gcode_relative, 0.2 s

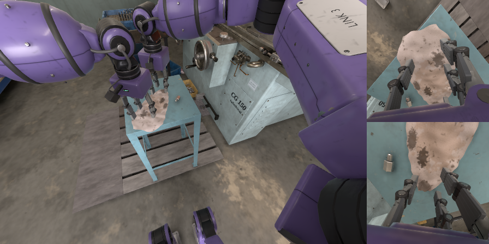R 682 -73 836, 0 0 -100, 56 83 0, 42. L 556 18 837, 0 0 -100, 56 83 0, 60. Camera 210 -24 1200, 55 -19 -81, -33 -95 0

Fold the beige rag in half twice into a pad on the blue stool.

T1 G91 G1 X-2.5 Y-2.0 Z-12.6
T2 G91 G1 X-1.5 Y-1.7 Z-11.9
